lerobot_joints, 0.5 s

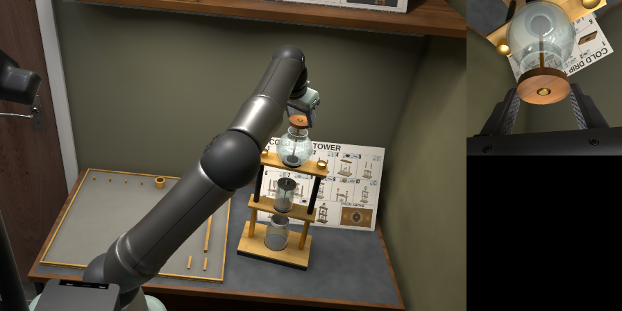R joints 91 34 79 81 134 -64 26, 503 -401 1293, 39 -31 -87, 62 79 0, 57. Torso joints 586. Base. Camera -553 -210 1910, 81 -2 -59, 4 -100 8
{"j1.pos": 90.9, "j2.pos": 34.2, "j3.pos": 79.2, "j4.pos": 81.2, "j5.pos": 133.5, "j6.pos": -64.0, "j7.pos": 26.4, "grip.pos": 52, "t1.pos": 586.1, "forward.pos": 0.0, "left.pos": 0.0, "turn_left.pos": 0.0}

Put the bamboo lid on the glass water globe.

{"j1.pos": 91.4, "j2.pos": 34.6, "j3.pos": 78.5, "j4.pos": 84.3, "j5.pos": 132.6, "j6.pos": -61.1, "j7.pos": 27.8, "grip.pos": 46, "t1.pos": 586.1, "forward.pos": 0.0, "left.pos": 0.1, "turn_left.pos": 0.0}
